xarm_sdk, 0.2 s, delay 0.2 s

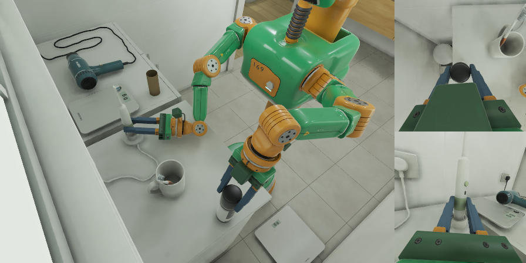R 581 -126 77, 83 -54 10, -55 -84 -1, 27. L 489 260 154, 31 2 -95, 8 -100 0, 47. Camera 674 368 681, -35 -47 -81, -82 57 3
right.set_servo_cartesian([580.8, -125.6, 76.5, -4.1, -84.5, 151.1])
right.set_gripper_position(286)
left.set_servo_cartesian([489.1, 259.7, 153.8, 179.9, -18.2, 4.9])
left.set_gripper_position(497)

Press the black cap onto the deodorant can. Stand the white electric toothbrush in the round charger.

right.set_servo_cartesian([581.9, -125.6, 74.1, -7.0, -84.8, 154.1])
right.set_gripper_position(0)
left.set_servo_cartesian([490.2, 259.7, 151.0, 179.9, -18.2, 4.9])
left.set_gripper_position(395)
